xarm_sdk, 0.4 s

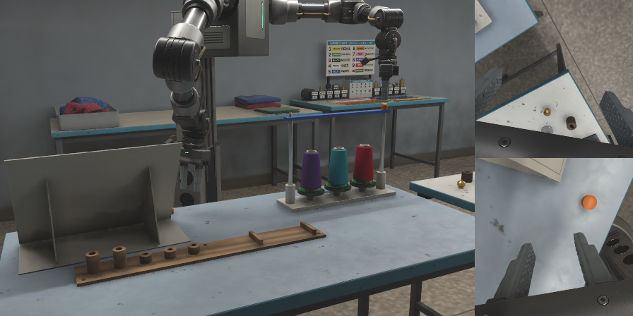R 36 -377 91, -5 -15 -99, -96 28 1, 44. L 573 263 323, 0 0 -100, 0 100 0, 110. Camera 649 -1589 485, -34 91 -22, 94 35 -2
right.set_servo_cartesian([36.1, -377.1, 91.2, 179.5, -8.9, -106.2])
right.set_gripper_position(344)
left.set_servo_cartesian([573.3, 263.0, 322.6, -180.0, -0.1, -180.0])
left.set_gripper_position(850)

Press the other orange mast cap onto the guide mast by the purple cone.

right.set_servo_cartesian([-29.0, -388.2, 63.9, 179.9, -9.7, -103.9])
left.set_servo_cartesian([573.2, 263.2, 322.9, -180.0, -0.1, -179.9])
